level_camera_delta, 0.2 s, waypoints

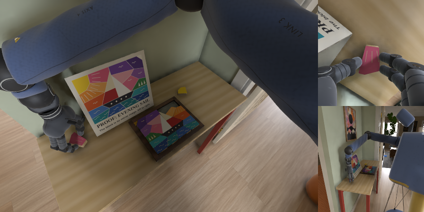R -294 593 269, 3 100 -1, -29 0 -96, 37, tips 0 -31 177, 15 26 178, -15 30 178. Base. Camera 629, 5 80 60, 100 -7 0

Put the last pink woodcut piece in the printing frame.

R495485490500500500485t500506498i500498500m500495499 B500500500
